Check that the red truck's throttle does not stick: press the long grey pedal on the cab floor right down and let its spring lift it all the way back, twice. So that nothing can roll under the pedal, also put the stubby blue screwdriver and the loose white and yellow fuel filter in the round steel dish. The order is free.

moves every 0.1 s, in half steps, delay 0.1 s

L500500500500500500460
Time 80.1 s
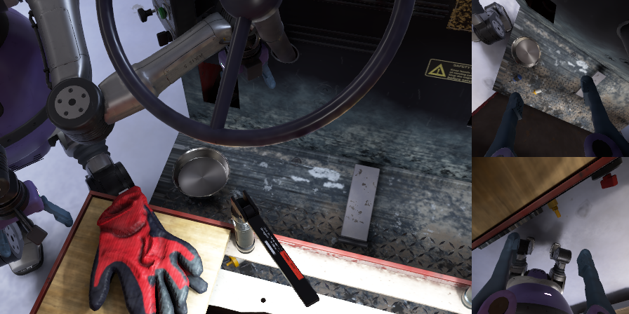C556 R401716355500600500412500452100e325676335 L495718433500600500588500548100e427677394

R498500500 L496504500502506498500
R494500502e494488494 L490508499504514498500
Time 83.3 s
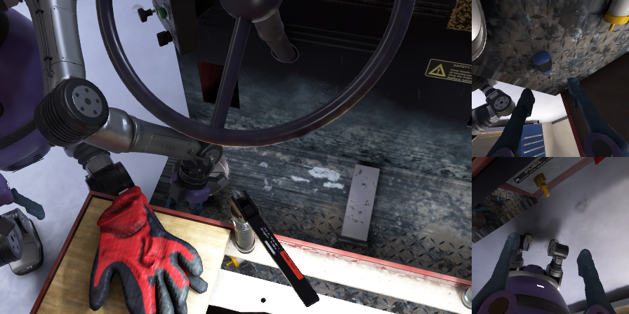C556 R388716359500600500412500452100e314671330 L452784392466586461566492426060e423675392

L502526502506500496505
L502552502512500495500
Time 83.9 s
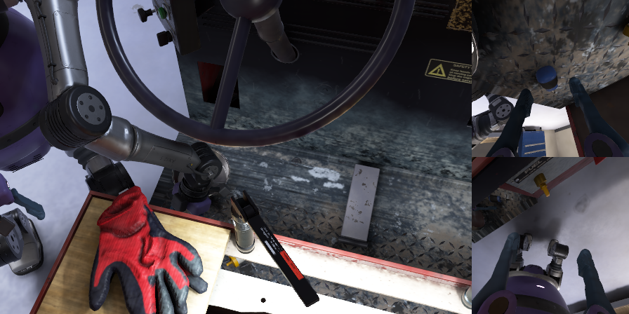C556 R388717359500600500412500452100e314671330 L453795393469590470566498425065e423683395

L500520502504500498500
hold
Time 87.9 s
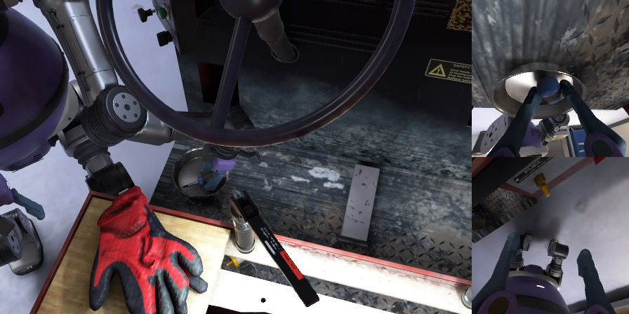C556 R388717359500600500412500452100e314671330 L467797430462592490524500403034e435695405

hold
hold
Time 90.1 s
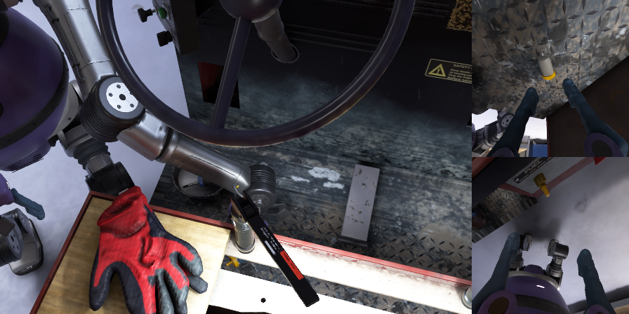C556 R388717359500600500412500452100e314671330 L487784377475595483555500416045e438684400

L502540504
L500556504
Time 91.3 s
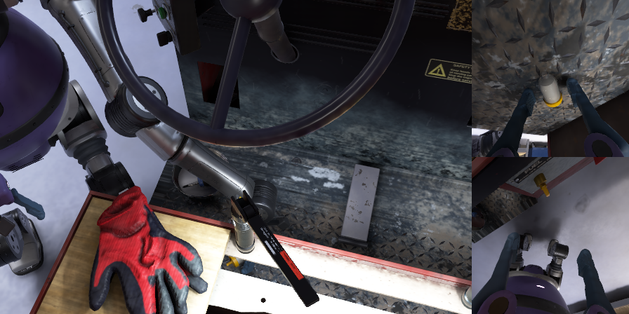C556 R388717359500600500412500452100e314671330 L487801378475595483555500417057e444697411

L500500500500500500460
L500500502500500500465
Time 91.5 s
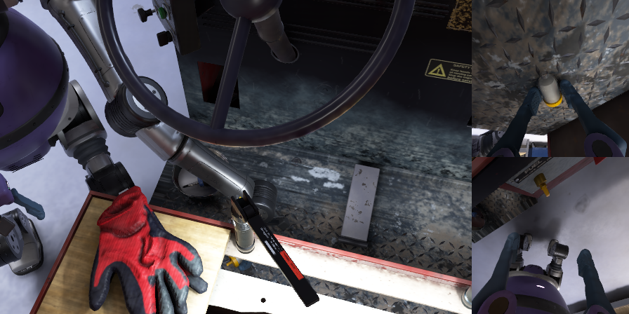C556 R388717359500600500412500452100e314671330 L487801378475595483555500417031e444697411

hold
hold
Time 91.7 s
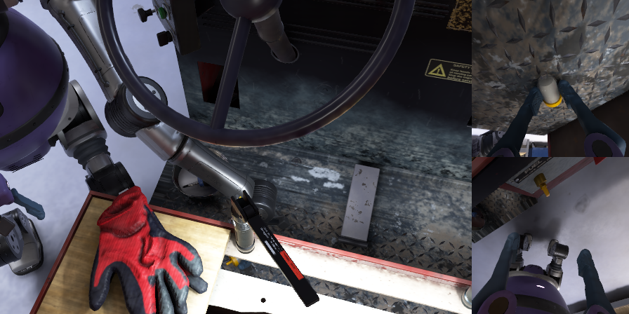C556 R388717359500600500412500452100e314671330 L487801378475595483555500417030e444697411

L500480500
L500442502
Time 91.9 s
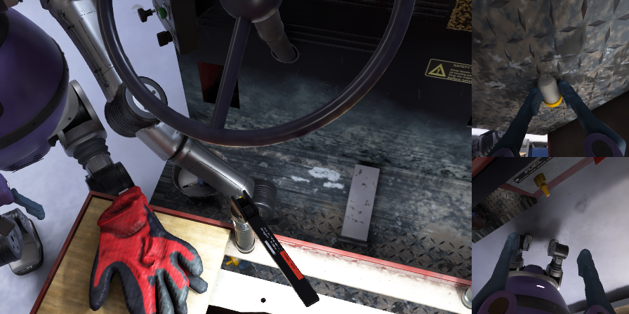C556 R388717359500600500412500452100e314671330 L487800378474595483555500417030e444697411

L490420519
L476426554
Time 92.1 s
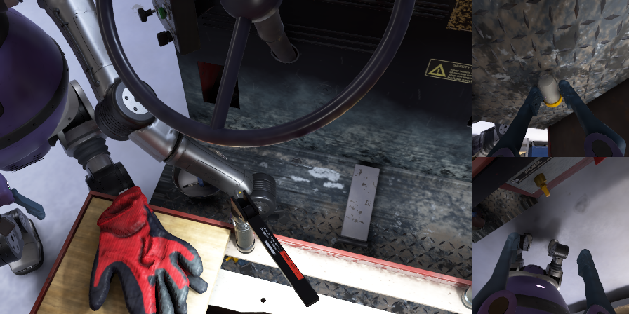C556 R388717359500600500412500452100e314671330 L487792379475595483555499417030e441692406

L462450583
L454476599
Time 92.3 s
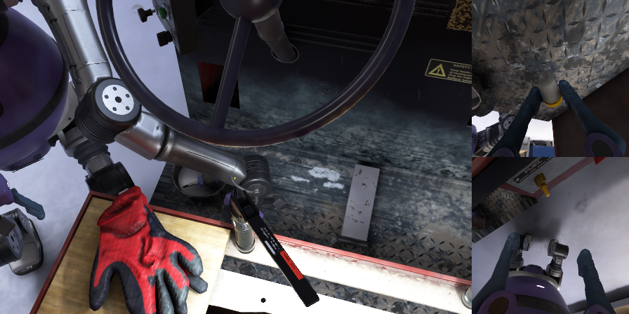C556 R388717359500600500412500452100e314671330 L484785386475595482556499417030e436684400

L454494607
L452498609500502502500
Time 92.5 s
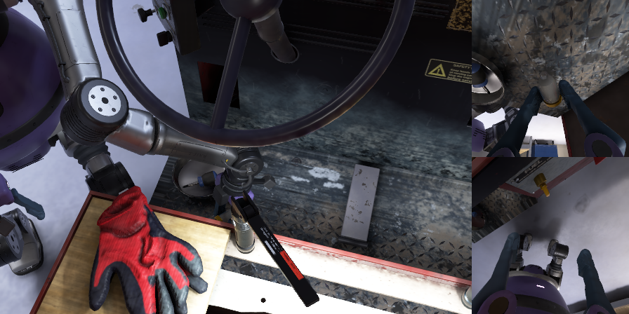C556 R388717359500600500412500452100e314671330 L479783397475595483555499417030e431681396

L452498609
L451498611
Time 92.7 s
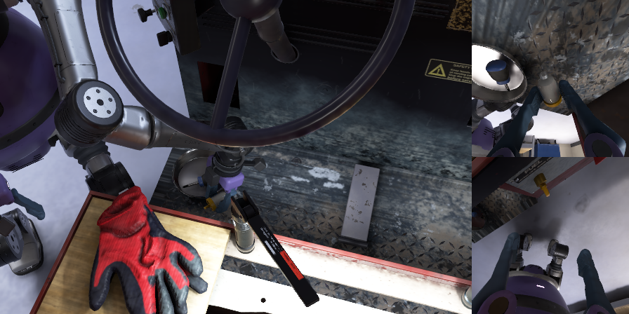C556 R388717359500600500412500452100e314671330 L473783409475595482555499416030e429681396

L454498607
L456498599
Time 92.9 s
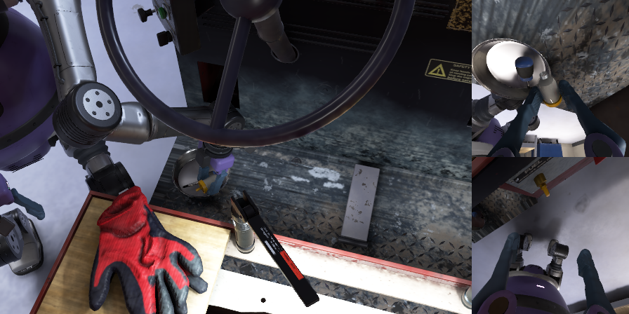C556 R388717359500600500412500452100e314671330 L468782421475595483555499416030e428682396

L463498587e509516509
L468500576
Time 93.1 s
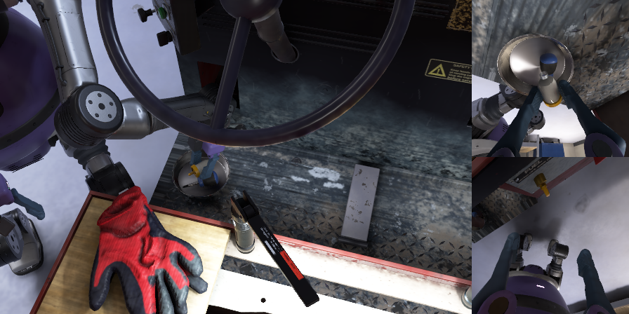C556 R388717359500600500412500452100e314671330 L463782432475595483555499416030e428684397

L478498550
L490498523
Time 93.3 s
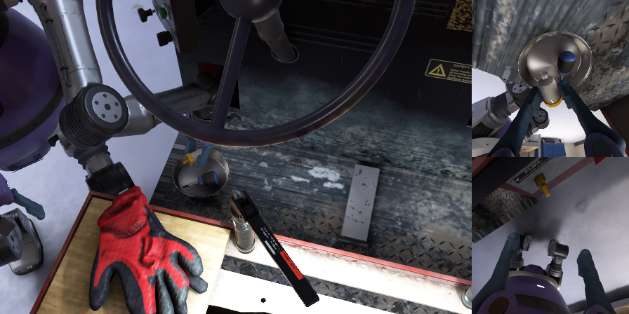C556 R388717359500600500412500452100e314671330 L460782439475595483555499416030e429686398

hold
hold
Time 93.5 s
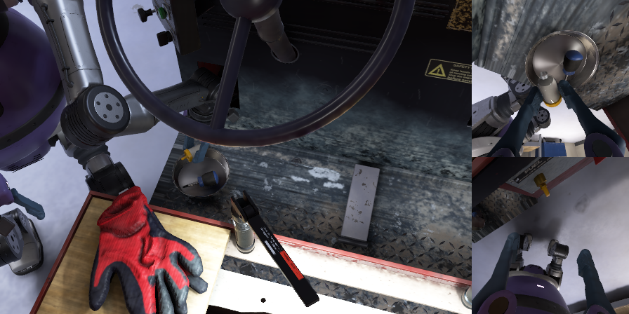C556 R388716359500600500412500452100e314671330 L459782441475595483555500416030e429687398

hold
L500526500
L500552500
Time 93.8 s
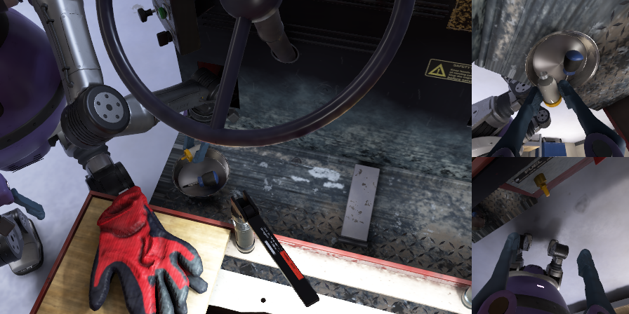C556 R388716359500600500412500452100e314671330 L459782441474595483555500416030e429687398

L500556500
L500548500
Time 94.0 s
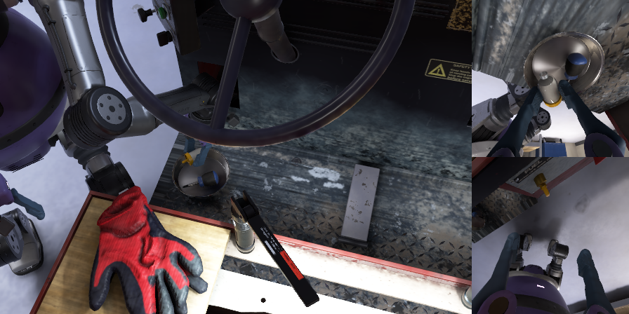C556 R388717359500600500412500452100e314671330 L459788441474595483554500416030e430690400

L498540500500502498500
L498530500
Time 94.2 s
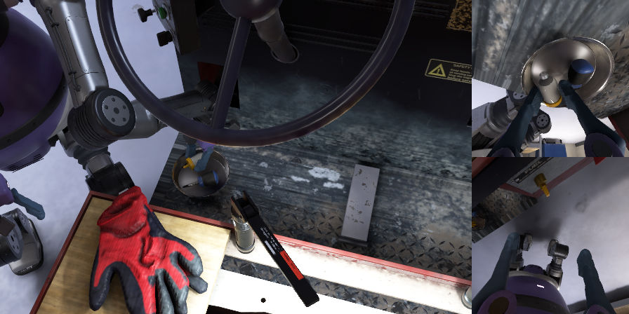C556 R388716359500600500412500452100e314671330 L459793441474595483555500416030e430693402

L500516500
hold
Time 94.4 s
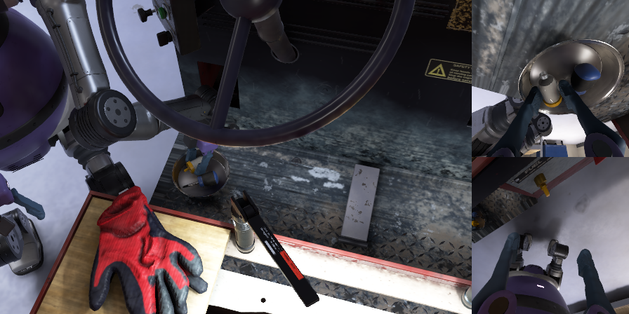C556 R388717359500600500412500452100e314671330 L459797441474595483554500416030e430695403

hold
hold
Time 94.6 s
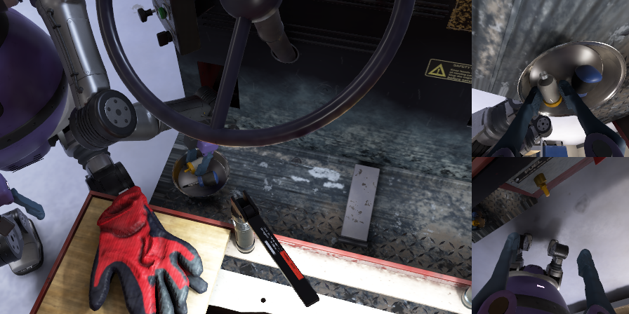C556 R388717359500600500412500452100e314671330 L459797441475595483554500416030e430696403

L500502500500500500514
L500502500500500500511
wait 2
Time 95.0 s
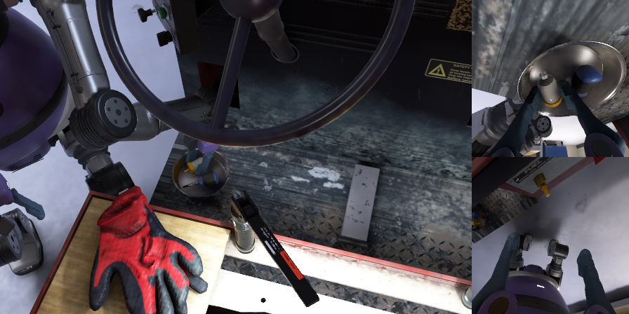C556 R388717359500600500412500452100e314671330 L459797441475595483554500416033e430696403

hold
hold
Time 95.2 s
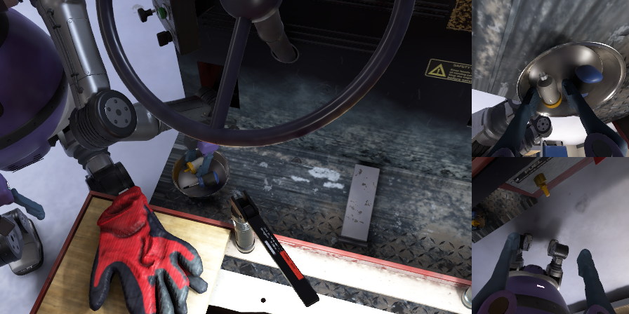C556 R388717359500600500412500452100e314671330 L459797440475595483554499416041e430696403

L502480500
L506444498502500498500
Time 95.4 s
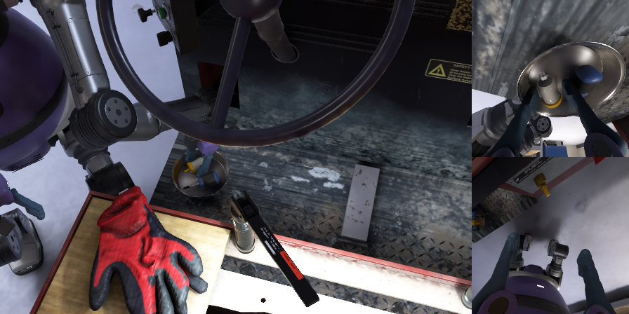C556 R388717359500600500412500452100e314671330 L459797441475595483554500416041e430696403

L531428492509498493500
L567442483519498483500
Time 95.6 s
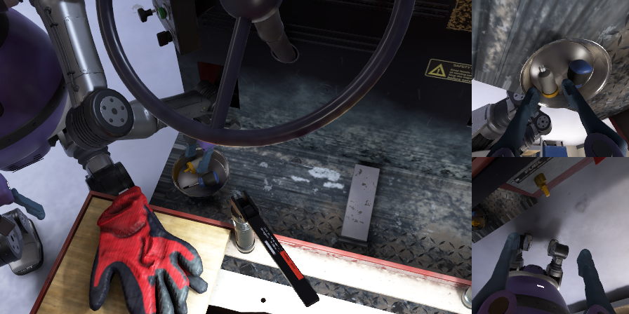C556 R388716359500600500412500452100e314671330 L461789440476596485554500416041e430692401

L598466475528496474500
L611486470529496468500
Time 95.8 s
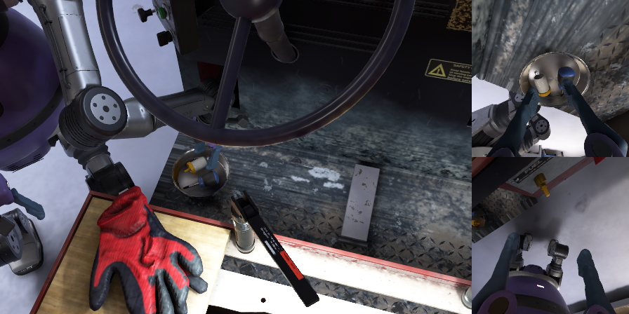C556 R388717359500600500412500452100e314671330 L470784438484598493555503417041e428687398

L617496471527498460500
L619500471526498452500
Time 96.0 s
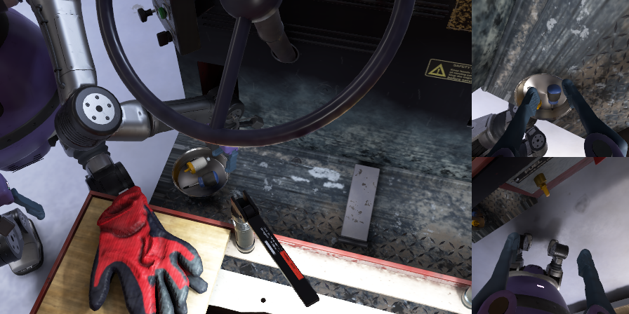C556 R388717359500600500412500452100e314671330 L482783435496600503557505418041e427686397

L621498471520498445500
L621494471517502441500
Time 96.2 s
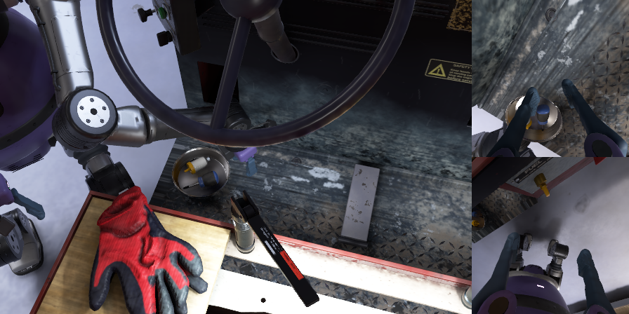C556 R388716359500600500412500452100e314671330 L495783432515598513558502419041e425687397

L621490471513508439500e489530513
L621486471509512438500
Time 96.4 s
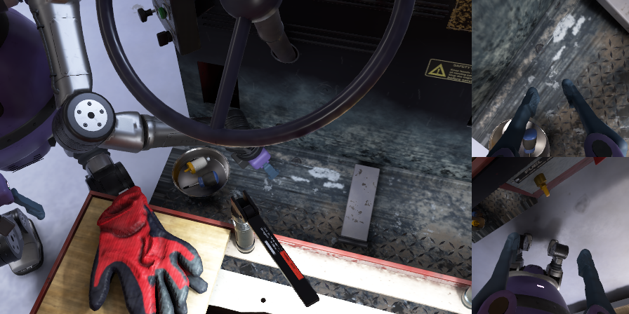C556 R388716359500600500412500452100e314671330 L509782429536592518556494418041e423690398

L620478475506516442500
L616474477506522446500
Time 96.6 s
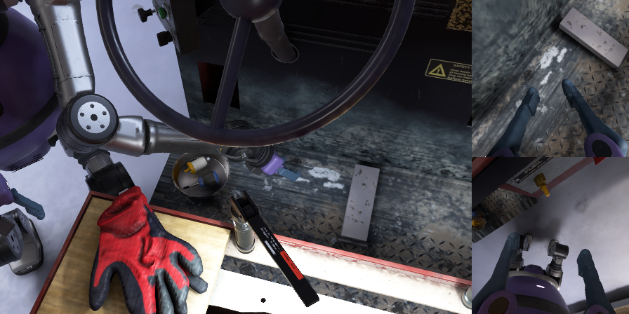C556 R388716359500600500412500452100e314671330 L522780426556581519550485415041e424693400

L616466479508526454500
L612460482509532465500
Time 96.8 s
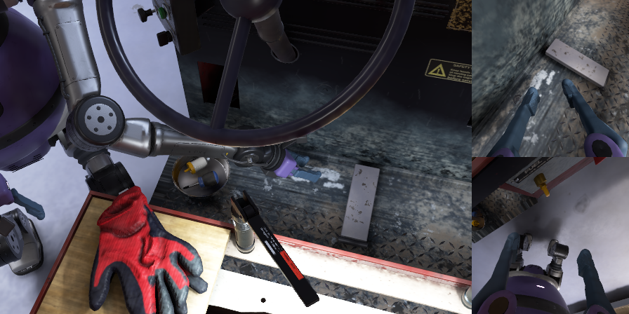C556 R388717359500600500412500452100e314671330 L535777424571568515539479410041e425699404

L605456486510536477500
L595456485511536491500
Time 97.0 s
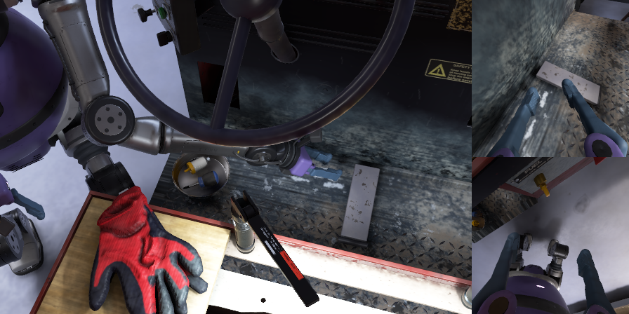C556 R388717359500600500412500452100e314671330 L547772422580559509525479406041e429705410

L581458488510534499500
L569462493510532501500
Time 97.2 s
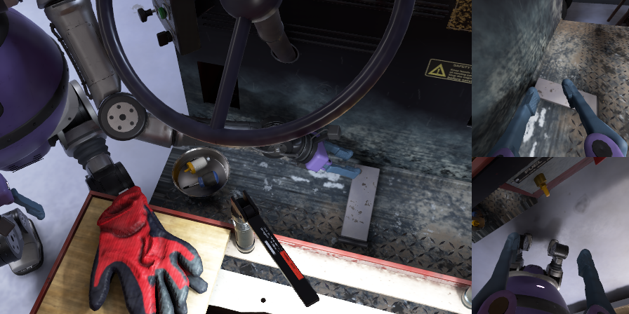C556 R388717359500600500412500452100e314671330 L557766420582558501513483402041e434711417

L546476496508524501500
L520490500
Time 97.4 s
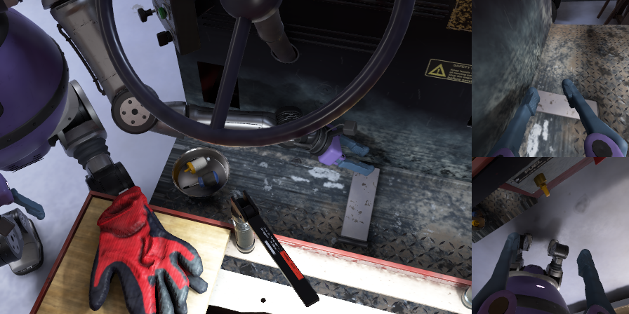C556 R388716359500600500412500452100e314671330 L564762420581558494503487401041e440713424

L504498500500504500500
hold
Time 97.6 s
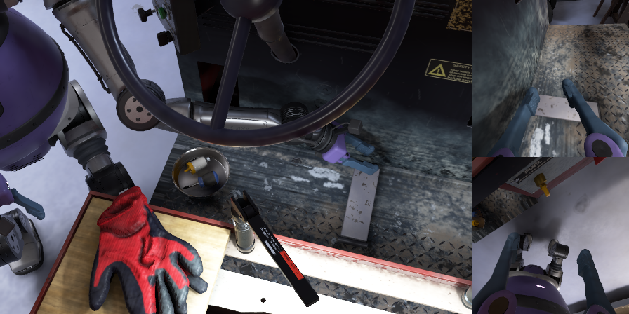C556 R388717359500600500412500452100e314671330 L565762419581558493500487401041e442713426

hold
R500504500 L500506500
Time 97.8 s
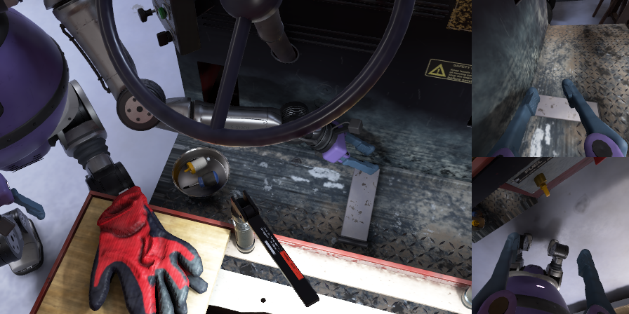C556 R388717359500600500412500452100e314671330 L565762420581558492499487401041e442713427

R500516500e500518500 L500518500e500514496
R500534500e500534500 L500534502e500532494
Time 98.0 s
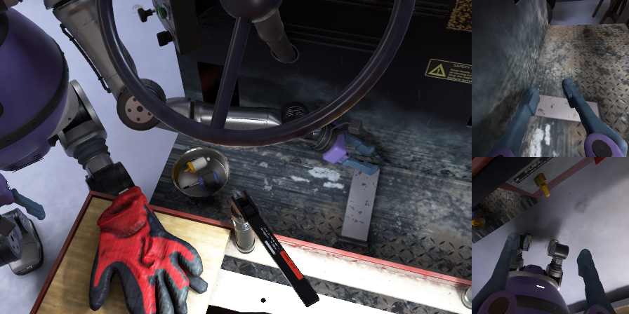C556 R388717359500600500412500452100e314671330 L565763420581558492499487401041e442714427

R500546498e500544500 L500546500e500542498
R500548498e498546500 L500548500e502542502
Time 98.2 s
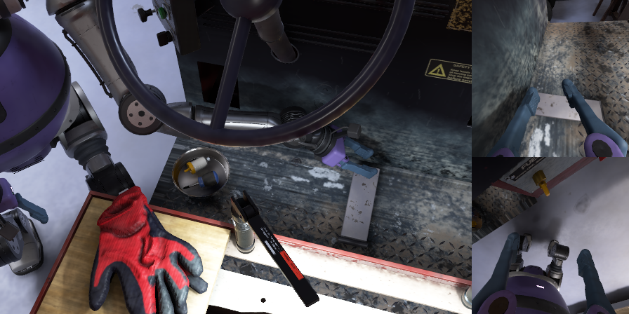C556 R388722359500600500412500452100e314675330 L565768420581558492499487401041e442717426

R500548500e498544500 L500548500e502542504
R500544500e500542500 L500544500e502540502
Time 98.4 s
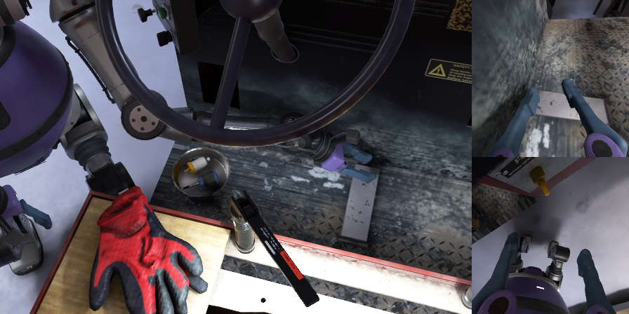C556 R388727359500600500413500452100e314680330 L565773420581558492499487401041e442722426

R500538500e500538500 L500538500e500538500
R500530500e500534500 L500530500e498536496
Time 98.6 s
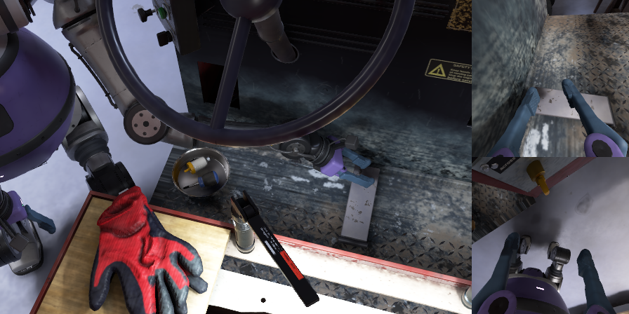C556 R388732359500600500412500452100e314685330 L565778420581558492499487401041e443726427

R500516500e502524498 L500518500e498530494
Le498514496
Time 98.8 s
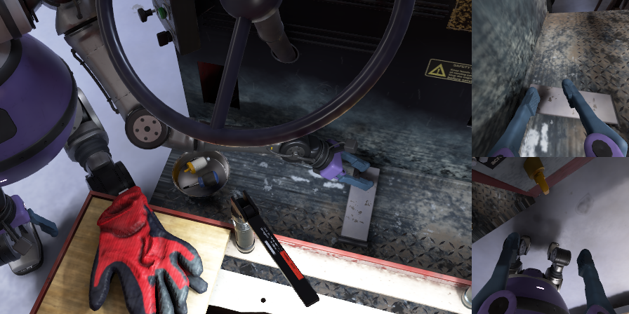C556 R388735359500600500412500452100e314689330 L565781420581558492499487401041e442730426

hold
hold
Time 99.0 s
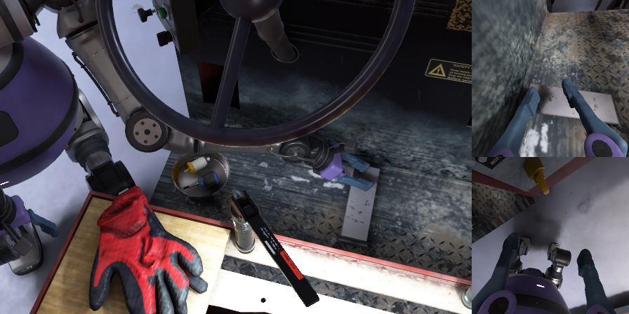C556 R388735359500600500412500452100e314690330 L565781420581558492499487401041e442732426

L500502500
hold
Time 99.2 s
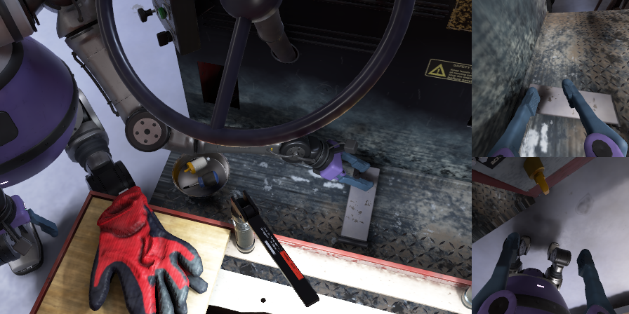C556 R388735359500600500412500452100e314690330 L565781420581558492499487401041e442732426

L502518502
L506540504502500502500
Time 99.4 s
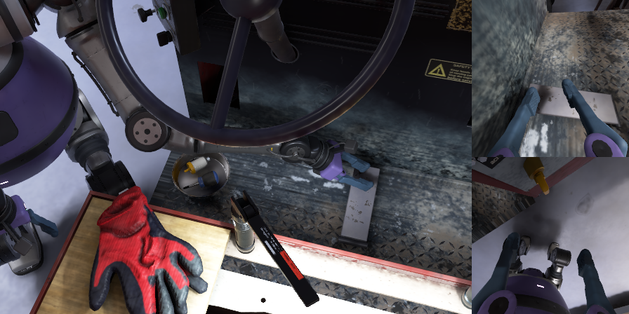C556 R388735359500600500412500452100e314690330 L565781420581558492499487401041e442732426

L502550502
L492544497
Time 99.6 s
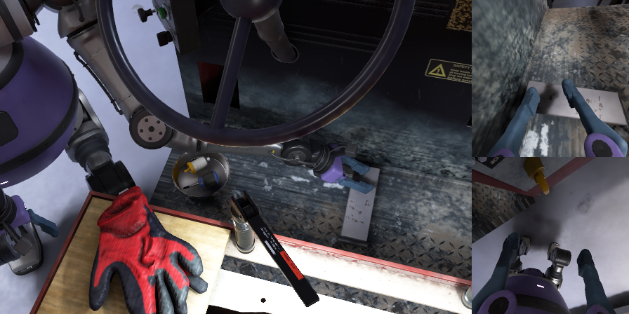C556 R388735359500600500412500452100e314690330 L566786420580559493500488401041e444732428

L486552499
L484572499
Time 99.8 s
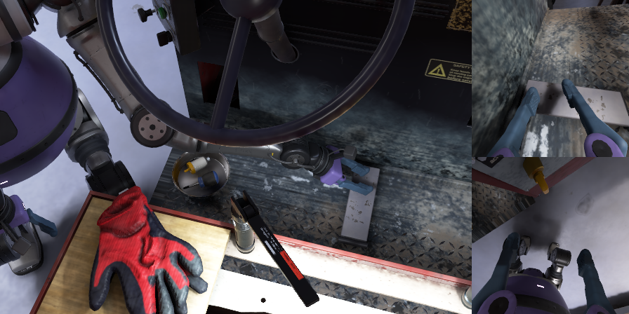C556 R387735359500600500412500452100e314690330 L566787420582557493500489401041e445732429

L480576496
L476574494
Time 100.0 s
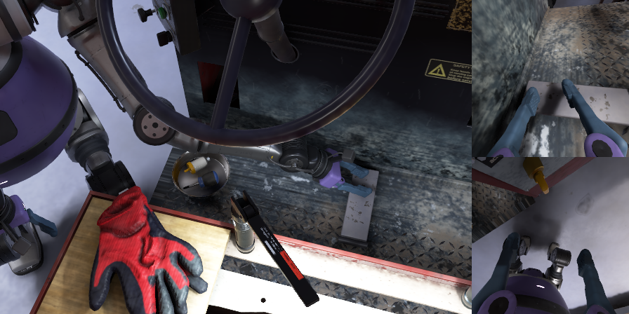C556 R387735359500600500412500452100e314690330 L566791421583556494499490401041e446732430

L475570492
L473564492
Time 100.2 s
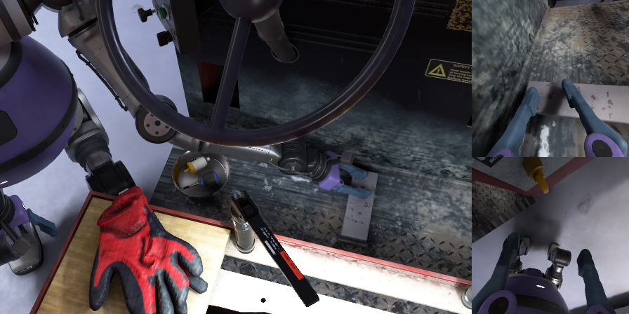C556 R387735359500600500412500452100e314690330 L566793421584554494499490400041e447732431

L473558490
hold
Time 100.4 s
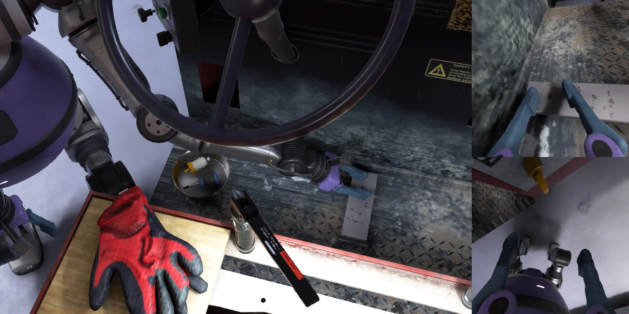C556 R387735359500600500412500452100e314690330 L566794421584554494499491400041e447732432

hold
L479536492
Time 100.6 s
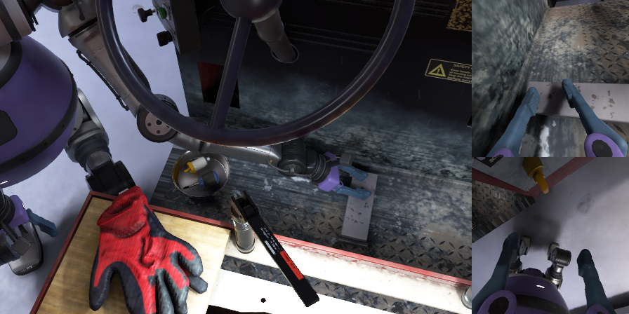C556 R387735359500600500412500452100e314690330 L566794421584554494499491400041e447732432

L482516495
L486502495493498514500
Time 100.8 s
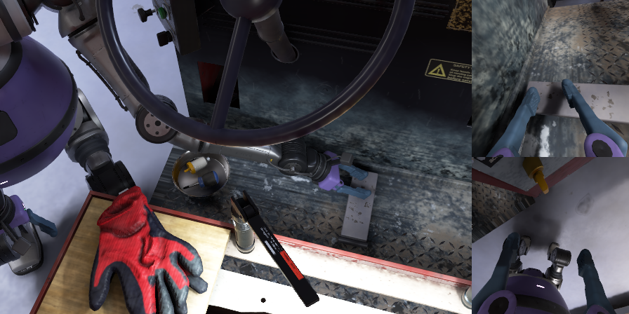C556 R387735359500600500412500452100e314690330 L566792421583555494499491400041e447732431

L490494495
L494480500
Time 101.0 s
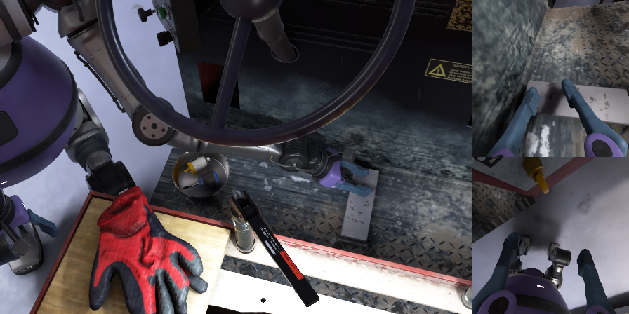C556 R387735359500600500412500452100e314690330 L566789421582557494500490401040e445733430

L500474502
L508472503
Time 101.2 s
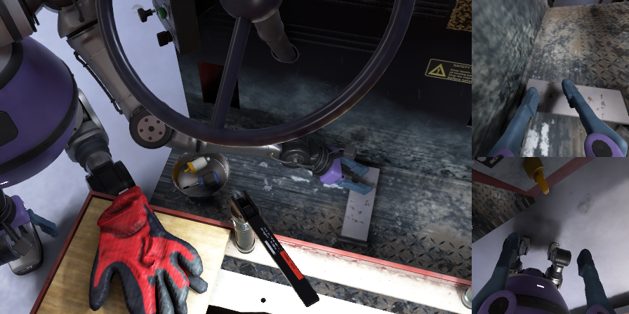C556 R388735359500600500412500452100e314690330 L565786421580559493500489401041e444733428

L506478498
hold
